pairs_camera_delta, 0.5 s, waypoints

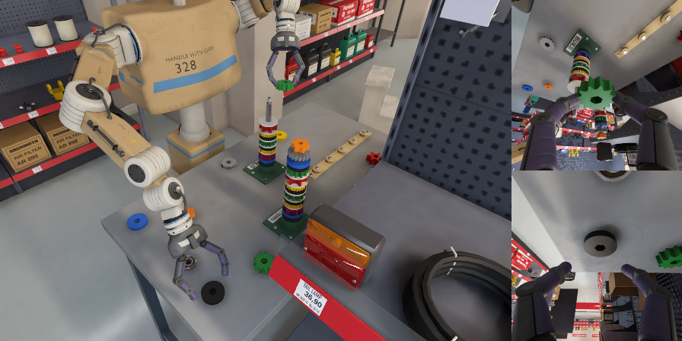R -111 263 769, 39 90 21, 73 -44 52, 74, tips 0 -45 146, 0 45 147. L 93 -285 1043, 1 98 18, 100 -1 1, 42, tips 0 29 145, 0 -30 146. Base. Camera 754, 1 -76 -65

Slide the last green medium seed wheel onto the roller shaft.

R: position x=+0 y=+1 z=+0 grip=+1 thumb thumb_x=+0 thumb_y=+0 thumb_z=+1 index index_x=+0 index_y=+0 index_z=+0 | L: position x=-41 y=+16 z=-72 rotation rx=-0.5 ry=+0.3 rz=+0.9 grip=-15 thumb thumb_x=+0 thumb_y=-9 thumb_z=-2 index index_x=+0 index_y=+16 index_z=-4
